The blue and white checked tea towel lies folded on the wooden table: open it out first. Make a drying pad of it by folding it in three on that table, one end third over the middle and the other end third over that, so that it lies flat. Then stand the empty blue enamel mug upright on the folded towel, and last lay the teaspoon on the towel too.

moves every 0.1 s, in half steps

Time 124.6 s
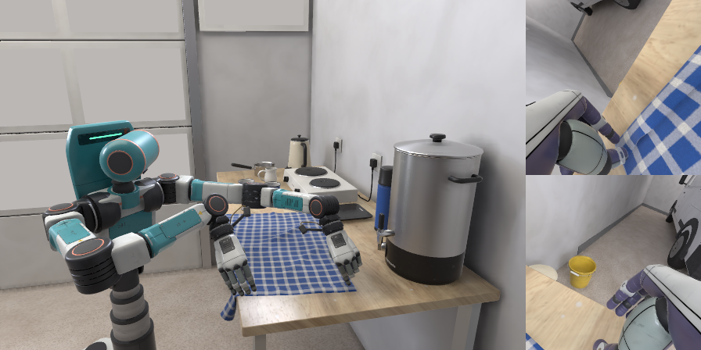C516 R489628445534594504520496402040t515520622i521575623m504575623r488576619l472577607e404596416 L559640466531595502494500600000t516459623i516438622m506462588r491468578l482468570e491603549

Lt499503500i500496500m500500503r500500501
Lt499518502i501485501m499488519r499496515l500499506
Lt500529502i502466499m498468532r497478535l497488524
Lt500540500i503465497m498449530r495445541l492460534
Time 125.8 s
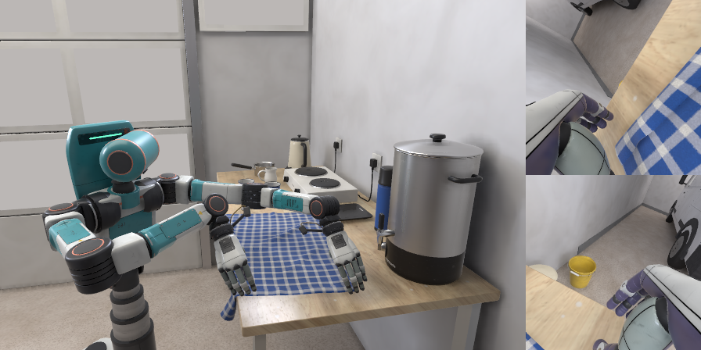C516 R489628445534594504520496402040t515520622i521575623m504575623r488576619l472577607e404596416 L559641465531595502494500600088t515505622i521402621m504403623r488400620l472407603e491603547

L502498488t500489500i500508502m500511500r500510500l501509503
L502498488t500489500i500507502m500511500r500511500l501508502
L502500488t500490500i500508501m500506500r500511500l500503501
L502500488t500491500i500507501m500505500r500505500l500502501
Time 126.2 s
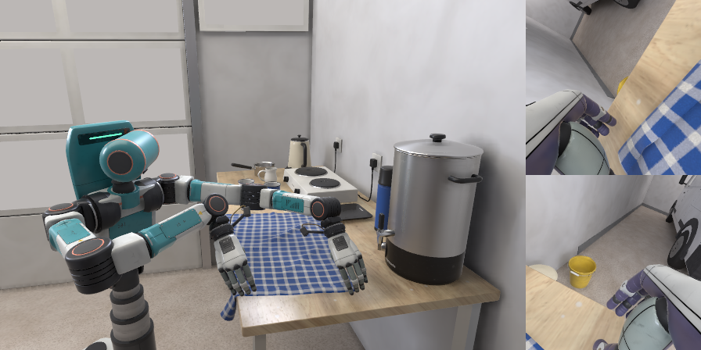C516 R489628445534594504520496402040t515520622i521575623m504575623r488576619l472577607e404596416 L560641462531595503494500600063t515492622i521412623m504416623r488414619l473417606e490603543

L501500487501500497500t500493500i500505500m500504500r500504500
L501500487t500499500i500504500r500503500
L502500488t500501500i500502500
L502498488502500499500t500499500i500503500
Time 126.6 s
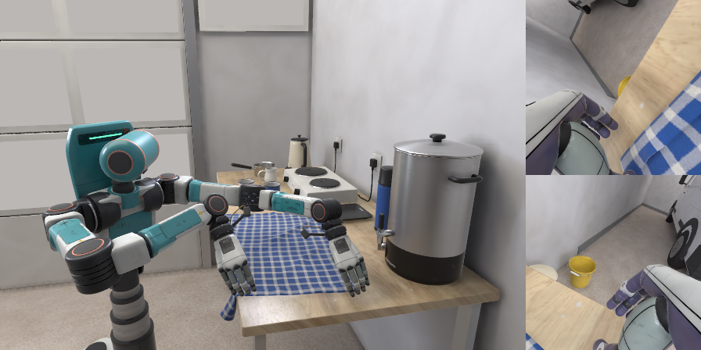C516 R489628445534594504520496402040t515520622i521575623m504575623r488576619l472577607e404596416 L560641459532595503494499600054t515487622i521418623m504420623r488419619l473418606e489602539

L502498488t500494499i500503500m500503500
L499502492t500499500i500499500m500501500
L499506498t499500500i500501500
L501510502t500493499i500504500m500501500
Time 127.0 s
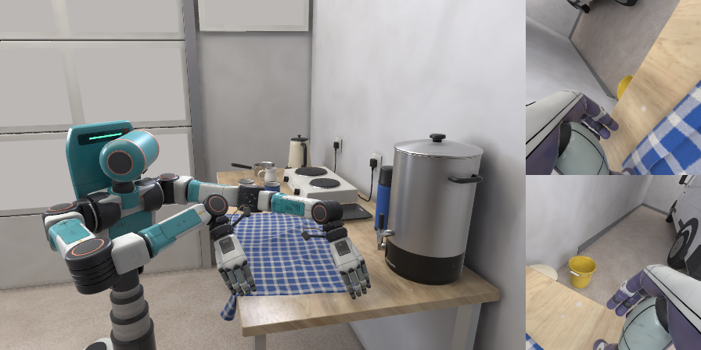C516 R489628445534594504520496402040t515520622i521575623m504575623r488576619l472577607e404596416 L560642458532595504494498600050t515485622i521419623m504421623r488419619l473418606e488602536

L500512500t500501500i500499500m500499500
L498512501t500501500i500498500
L498512501t500504500i500499500
hold
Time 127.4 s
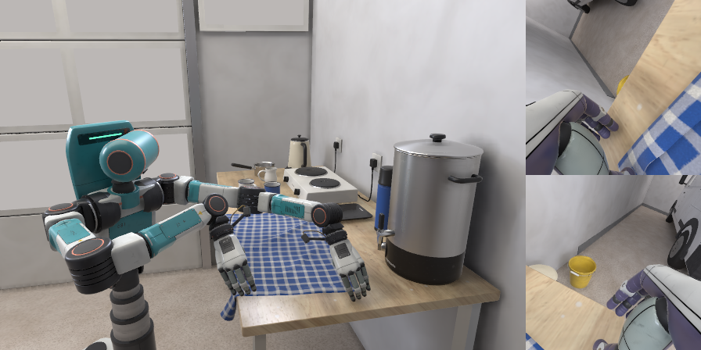C516 R489628445534594504520496402040t515520622i521575623m504575623r488576619l472577607e404596416 L560644458533594503494499600049t515484622i521420623m504420623r488419619l473418606e488603536

Lt500501500
L501508502
hold
Lt500499500i501499500m500502500r500502500l500502500
L501506502t500496500i501502500m500505500r500505500l500505501
L501504502m500505500l500503501
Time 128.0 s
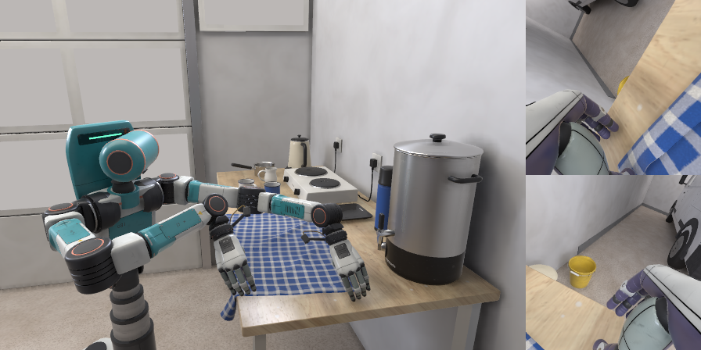C516 R489628445534594504520496402040t515520622i521575623m504575623r488576619l472577607e404596416 L560644458533594503494499600048t515484622i521420623m504422623r488421619l472420607e488603536

Lm500505500r500505500l500501500
Lt500498500i500503500m500505500r500505500l500503500
L499504503500500500500t500498500m500505500r500505500l500505501
Lt500496500m500505500r500505500l500505501
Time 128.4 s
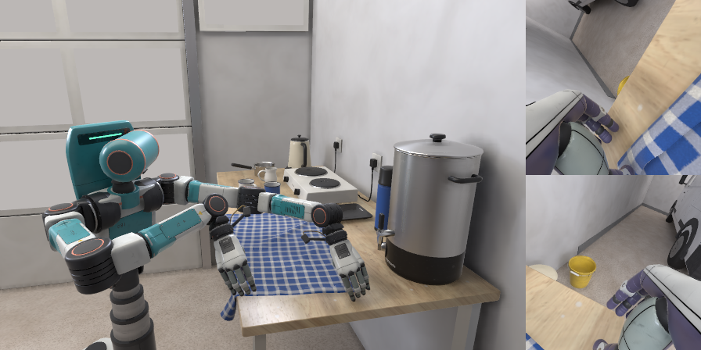C516 R489628445534594504520496402040t515520622i521575623m504575623r488576619l472577607e404596416 L560644457533594503494500600041t515481622i521421623m504429623r488427619l472424607e488603537

Lt500496500i500504500m500505500r500505500l500507500
L500504504500500500500t500496500m500505500r500505500l500505500
Lt500496500m500505500r500505500l500504500
Lt500495500i500506500m500505500r500505500l500505500
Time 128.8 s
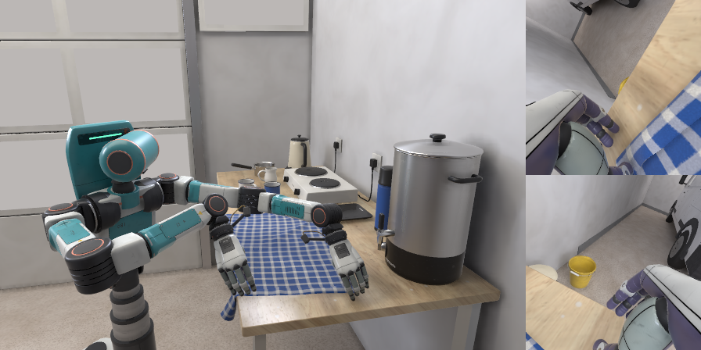C516 R489628445534594504520496402040t515520622i521575623m504575623r488576619l472577607e404596416 L560644458533594502494500600033t515477622i521423623m504435623r488434619l472431608e489604538

L501504502500500500500t500495500i500508500m500505500r500505500l500505500
Lt500495500i500509500m500505500r500505500l500505500
Lt500495500i501509500m500505500r500505500l500505500
L500504500500500500500t501495500i501510499m500505500r500505500l500504500
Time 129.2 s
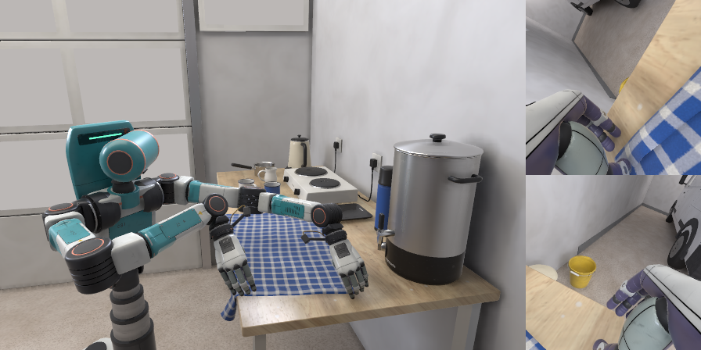C516 R489628445534594504520496402040t515520622i521575623m504575623r488576619l472577607e404596416 L561644458533594501494501600021t514472622i521431623m504441623r488440619l472437608e489604538

Lt501494500i500510499m500505500r500505500l500505500
L499504503498500501500t501494500m500505500r500505500l500505500
Lt501494500i500504499m500505500r500505500l501505499
Lt501493499i500504499m500505500r500505500l501505499
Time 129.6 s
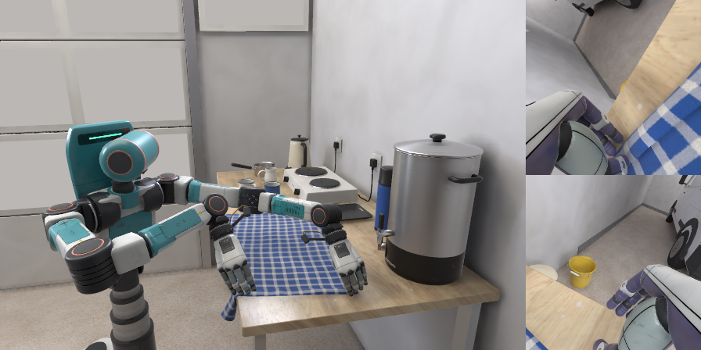C516 R489628445534594504520496402040t515520622i521575623m504575623r488576619l472577607e404596416 L560644458533594500494502600008t514467623i521441622m504448623r488446620l472443607e489604539

Lt501493500m500505500r500505500
Lt501493500i500499501r500505500l500501500
Lt501494500r500503500
Lt501493499i500499500
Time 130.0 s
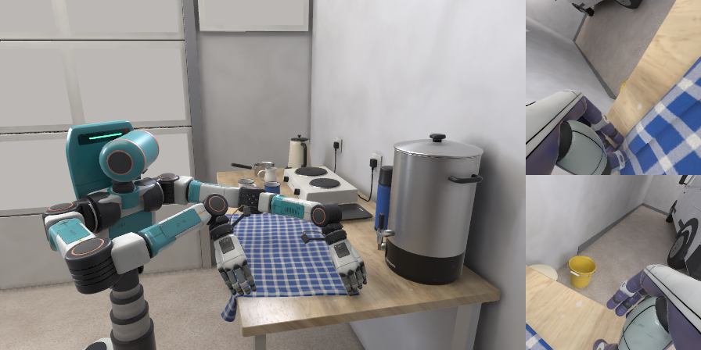C516 R489628445534594504520496402040t515520622i521575623m504575623r488576619l472577607e404596416 L560644458533594501494502600000t514462623i521441622m504452623r488452620l473446607e489604539

Lt501492499i500503499l500504499
Lt501492499
Lt502492499i500498500
Li500497501
